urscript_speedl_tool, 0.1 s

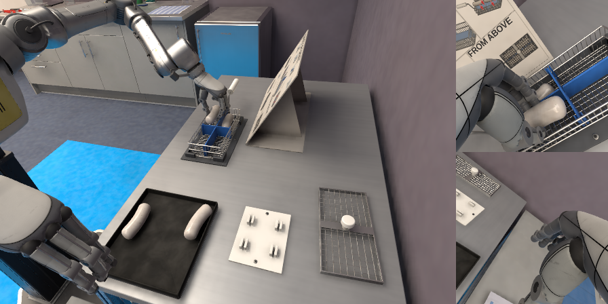R -242 325 197, 0 100 0, 96 0 -29, 104, tips 9 -10 133, 25 112 135, 7 113 135, -11 113 131. L -86 515 855, -7 100 2, -95 -7 29, 26, tips 15 -28 134, 26 -70 135, 7 -71 136, -11 -46 60. Base. Camera 583, -4 63 77, 100 7 0

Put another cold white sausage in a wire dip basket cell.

speedl(in_tool([0.000, 0.000, 0.000, 0.00, 0.00, 0.00]), a=5) # right
rq_move(0) # right
set_thumb([0.000, 0.000, 0.000]) # right
set_index([0.000, 0.000, 0.000]) # right
set_middle([0.000, 0.000, 0.000]) # right
set_ring([0.000, 0.000, 0.000]) # right
speedl(in_tool([0.000, 0.000, 0.000, 0.00, 0.00, 0.00]), a=5) # left
rq_move(188) # left
set_thumb([0.000, 0.020, 0.000]) # left
set_index([0.000, -0.015, 0.000]) # left
set_middle([0.000, -0.016, 0.000]) # left
set_ring([0.000, 0.000, 0.000]) # left
set_base([0.000, 0.000, 0.00])
